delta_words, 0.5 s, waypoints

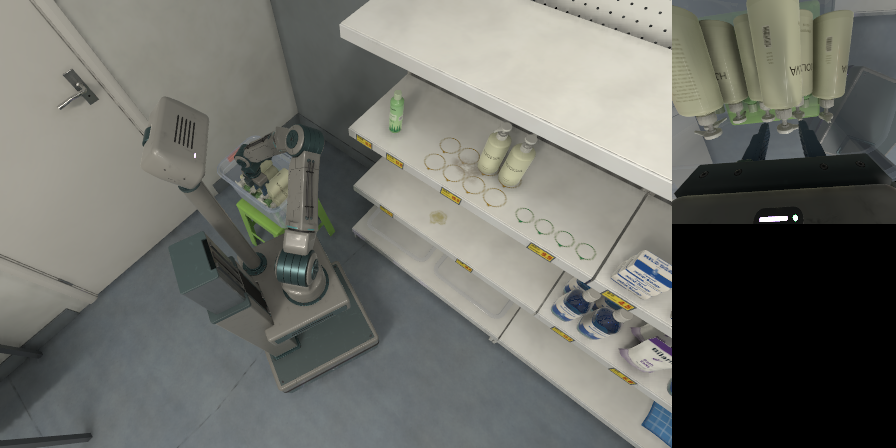R -442 1251 844, -2 100 -3, 77 0 -64, 41. Base. Camera 1890, -8 88 46, 100 9 0

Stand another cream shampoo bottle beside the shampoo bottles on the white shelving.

R left 2 down 78 near 3 tipnear 2 tipleft 1 B500500500
